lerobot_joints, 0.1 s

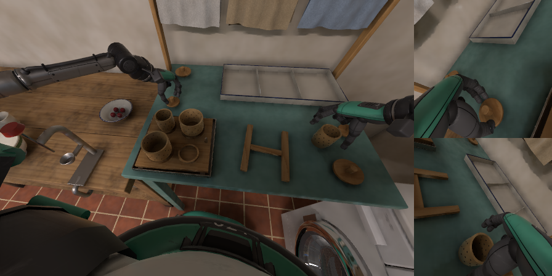R joints 76 82 -81 115 90 -46 -9, 460 -275 55, 0 0 -100, 77 64 0, 92, tips 15 -7 124, 24 100 125, 6 100 125, -10 40 66, -21 39 60. L joints 79 73 -85 107 73 -46 17, 520 278 36, -1 0 -100, -92 38 0, 40, tips 15 -20 124, 24 -74 125, 6 -75 125, -10 -40 66, -22 -39 60. Torso joints 281. Base. Head 14 52. Camera 109 19 433, 53 15 -83, 25 -97 -2
{"right_j1.pos": 76.5, "right_j2.pos": 82.1, "right_j3.pos": -80.7, "right_j4.pos": 115.0, "right_j5.pos": 89.7, "right_j6.pos": -46.4, "right_j7.pos": -9.4, "right_grip.pos": 96, "right_thumb_x.pos": 15.3, "right_thumb_y.pos": -6.5, "right_thumb_z.pos": 124.5, "right_index_x.pos": 23.7, "right_index_y.pos": 100.2, "right_index_z.pos": 125.3, "right_middle_x.pos": 6.3, "right_middle_y.pos": 100.1, "right_middle_z.pos": 125.4, "right_ring_x.pos": -9.6, "right_ring_y.pos": 40.3, "right_ring_z.pos": 66.2, "right_little_x.pos": -21.1, "right_little_y.pos": 39.1, "right_little_z.pos": 59.5, "left_j1.pos": 79.1, "left_j2.pos": 72.8, "left_j3.pos": -85.0, "left_j4.pos": 106.9, "left_j5.pos": 72.8, "left_j6.pos": -45.9, "left_j7.pos": 16.7, "left_grip.pos": 41, "left_thumb_x.pos": 15.4, "left_thumb_y.pos": -19.6, "left_thumb_z.pos": 124.2, "left_index_x.pos": 23.7, "left_index_y.pos": -74.1, "left_index_z.pos": 125.2, "left_middle_x.pos": 6.2, "left_middle_y.pos": -74.6, "left_middle_z.pos": 125.0, "left_ring_x.pos": -9.9, "left_ring_y.pos": -40.4, "left_ring_z.pos": 65.8, "left_little_x.pos": -21.6, "left_little_y.pos": -39.2, "left_little_z.pos": 60.0, "t1.pos": 281.0, "forward.pos": 0.0, "left.pos": 0.0, "turn_left.pos": 0.0, "pan.pos": 14.3, "tilt.pos": 51.6}

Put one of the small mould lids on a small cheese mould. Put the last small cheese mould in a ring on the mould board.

{"right_j1.pos": 75.5, "right_j2.pos": 81.8, "right_j3.pos": -81.3, "right_j4.pos": 114.7, "right_j5.pos": 88.8, "right_j6.pos": -45.1, "right_j7.pos": -9.4, "right_grip.pos": 96, "right_thumb_x.pos": 15.3, "right_thumb_y.pos": -6.4, "right_thumb_z.pos": 124.5, "right_index_x.pos": 23.6, "right_index_y.pos": 99.6, "right_index_z.pos": 125.4, "right_middle_x.pos": 6.3, "right_middle_y.pos": 99.7, "right_middle_z.pos": 125.4, "right_ring_x.pos": -9.7, "right_ring_y.pos": 40.4, "right_ring_z.pos": 65.6, "right_little_x.pos": -20.9, "right_little_y.pos": 39.0, "right_little_z.pos": 59.5, "left_j1.pos": 78.8, "left_j2.pos": 72.7, "left_j3.pos": -85.0, "left_j4.pos": 106.7, "left_j5.pos": 72.6, "left_j6.pos": -45.6, "left_j7.pos": 16.7, "left_grip.pos": 41, "left_thumb_x.pos": 15.4, "left_thumb_y.pos": -19.7, "left_thumb_z.pos": 124.2, "left_index_x.pos": 23.5, "left_index_y.pos": -74.0, "left_index_z.pos": 124.8, "left_middle_x.pos": 6.2, "left_middle_y.pos": -74.5, "left_middle_z.pos": 124.8, "left_ring_x.pos": -10.0, "left_ring_y.pos": -40.6, "left_ring_z.pos": 65.2, "left_little_x.pos": -21.0, "left_little_y.pos": -39.3, "left_little_z.pos": 59.6, "t1.pos": 281.0, "forward.pos": 0.1, "left.pos": -0.1, "turn_left.pos": 0.0, "pan.pos": 14.3, "tilt.pos": 51.5}
